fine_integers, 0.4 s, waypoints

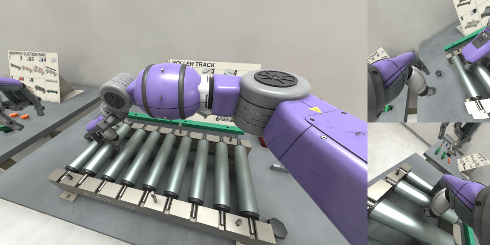R 471 245 888, 0 1 -100, 22 98 0, 20, tips 15 22 124, 15 70 125, 7 45 63, -10 43 56. L 458 405 1012, 0 0 -100, -100 0 0, 26, tips 15 -18 124, 15 -76 125, 7 -43 74, -10 -40 66. Base. Head 0 39. Camera 202 0 1203, 78 0 -63, 0 -100 0
47150,24545,88791,-3498,-31200,-79,2011,1496,2231,12421,1484,7009,12501,666,4475,6315,-980,4253,5619,45828,40466,101173,22182,-22219,-19,2614,1492,-1837,12436,1512,-7572,12504,653,-4330,7413,-1019,-4026,6610,0,0,0,7,6784

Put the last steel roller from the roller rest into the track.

47032,24548,88689,-3521,-31201,-85,499,1791,5157,11507,1911,4271,11531,668,4483,6317,-975,4177,5669,45850,40450,101148,22183,-22218,-20,2638,1490,-1847,12437,1508,-7575,12501,654,-4331,7422,-1017,-4034,6559,-7,17,-1,7,6782
